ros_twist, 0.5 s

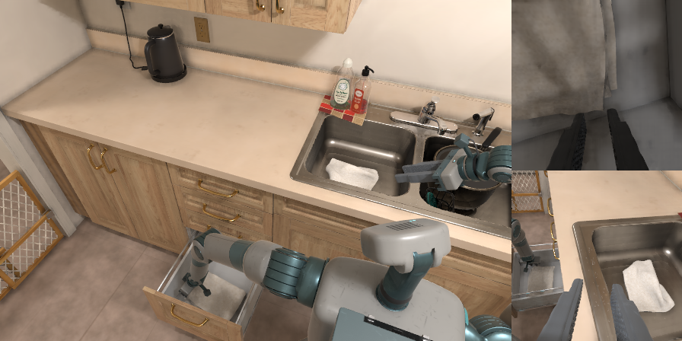R 445 16 1087, 26 72 -64, 94 -34 0, 36. L 233 777 193, 2 41 -91, -99 15 5, 28. Camera -374 130 1834, 65 28 -71, 38 -93 -2

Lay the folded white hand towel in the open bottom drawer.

right_twist: {linear: {x: 0.000, y: 0.000, z: 0.000}, angular: {x: 0.00, y: 0.00, z: 0.00}}
right_gripper: {position: 0.036}
left_twist: {linear: {x: 0.001, y: 0.004, z: -0.032}, angular: {x: 0.00, y: 0.00, z: 0.00}}
left_gripper: {position: 0.028}
